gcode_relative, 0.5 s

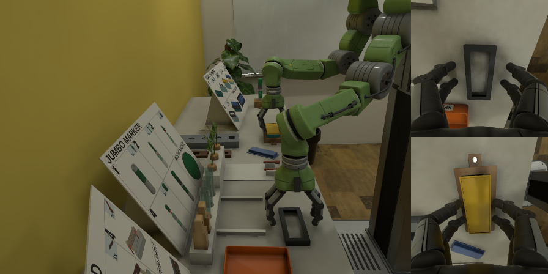R 408 -94 46, 1 0 -100, -100 5 -1, 53, tips 18 -37 147, 18 31 147, -18 32 147, -18 -36 147. L 413 503 27, 0 0 -100, -100 -1 0, 91, tips 18 56 147, 18 -51 147, -18 -51 147, -18 51 147. Base. Camera 525 1157 526, 13 -92 -38, -99 -11 -8

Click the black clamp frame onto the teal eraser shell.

T1 G91 G1 X12.5 Y41.3 Z37.9 A0.0 B0.0 C15.1 S59.2
T1 M100 (thumb) 0.0 3.3 0.0
T1 M100 (index) 0.0 -1.7 0.0
T1 M100 (middle) 0.0 -1.0 0.0
T2 G91 G1 X-0.3 Y0.9 Z-7.7 A0.0 B0.0 C0.0 S54.5
T2 M100 (thumb) 0.0 -14.1 0.1
T2 M100 (index) 0.0 17.6 0.0
T2 M100 (middle) 0.0 17.8 0.0
T2 M100 (ring) 0.0 -17.2 0.0
